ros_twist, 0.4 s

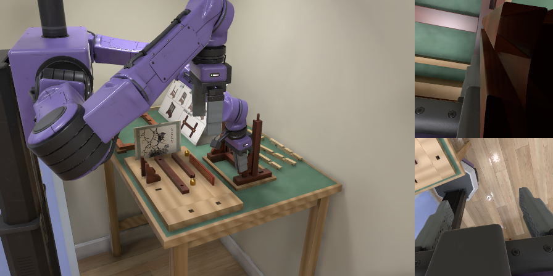R 349 -383 362, 0 0 -100, 0 -100 0, 94. L 572 -74 50, 21 4 -98, 18 -98 0, 11. Base. Camera 141 -1060 653, 27 86 -43, 96 -29 3

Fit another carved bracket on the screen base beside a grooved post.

right_twist: {linear: {x: 0.000, y: 0.000, z: 0.000}, angular: {x: 0.00, y: 0.00, z: 0.00}}
right_gripper: {position: 0.094}
left_twist: {linear: {x: 0.000, y: 0.000, z: -0.017}, angular: {x: 0.00, y: 0.00, z: 0.00}}
left_gripper: {position: 0.000}
cmd_vel: {linear: {x: 0.000, y: 0.000}, angular: {z: 0.000}}
